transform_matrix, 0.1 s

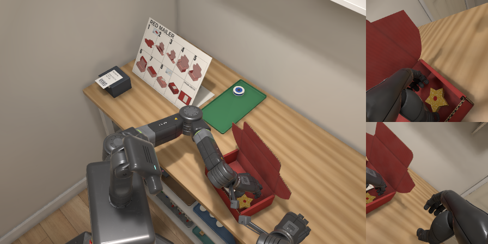R 513 -183 1031, 20 12 -97, 83 50 23, 44, tips 15 17 124, 21 77 125, 4 76 125, -12 77 121, -27 79 110. L 492 30 847, 3 2 -100, -100 4 -2, 68, tips 15 -6 125, 22 -89 125, 3 -88 126, -13 -85 121, -27 -87 110. Base. Camera 122 -486 2045, 15 61 -78, 97 -25 -1
right matrix: -0.515 0.834 0.198 0.513 0.857 0.501 0.118 -0.183 0.000 0.231 -0.973 1.031; gripper: 0.044; thumb: 0.015 0.017 0.124; index: 0.021 0.077 0.125; middle: 0.004 0.076 0.125; ring: -0.012 0.077 0.121; little: -0.027 0.079 0.110
left matrix: -0.037 -0.999 0.026 0.492 -0.999 0.038 0.024 0.030 -0.025 -0.025 -0.999 0.847; gripper: 0.068; thumb: 0.015 -0.006 0.125; index: 0.022 -0.089 0.125; middle: 0.003 -0.088 0.126; ring: -0.013 -0.085 0.121; little: -0.027 -0.087 0.110
base: 0.000 0.000 0.000

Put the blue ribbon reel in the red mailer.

right matrix: -0.515 0.834 0.198 0.513 0.857 0.502 0.117 -0.182 -0.002 0.230 -0.973 1.031; gripper: 0.043; thumb: 0.015 0.018 0.124
left matrix: -0.042 -0.999 0.029 0.487 -0.999 0.042 0.024 0.044 -0.025 -0.028 -0.999 0.878; gripper: 0.072; thumb: 0.015 -0.002 0.125; index: 0.021 -0.090 0.125; middle: 0.004 -0.091 0.126; ring: -0.013 -0.090 0.121; little: -0.027 -0.091 0.108
